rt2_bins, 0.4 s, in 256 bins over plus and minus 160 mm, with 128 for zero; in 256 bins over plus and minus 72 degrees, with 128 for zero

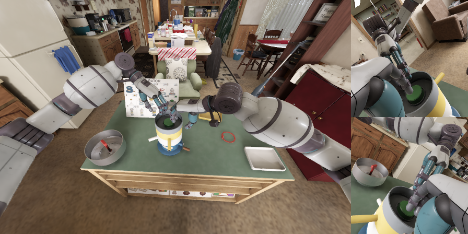R 578 -26 1036, 12 20 -97, 48 85 23, 49, tips 21 23 153, 30 93 154, 6 93 154. L 649 103 1053, -9 -17 -98, 45 87 -20, 50, tips 21 -23 153, 30 -93 155, 6 -93 154. Base. Head 0 45. Camera 191 -1 1459, 71 0 -71, 0 -100 0

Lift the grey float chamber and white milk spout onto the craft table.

0 130 124 141 128 131 126 149 128 128 128 128 128 128 128 128 128 125 141 135 130 132 152 148 128 128 128 128 128 128 128 128 128 128 128 128 128 128
